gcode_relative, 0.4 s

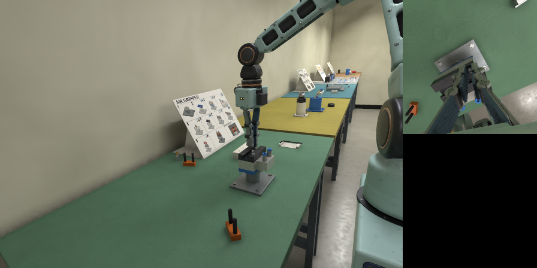R 410 -178 142, 0 0 -100, -25 -97 0, 8. Base. Camera 115 488 400, 58 -76 -30, -80 -59 -8

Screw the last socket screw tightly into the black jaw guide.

G91 G1 X0.4 Y1.2 Z0.0 A0.1 B0.1 C-48.5 S0.0
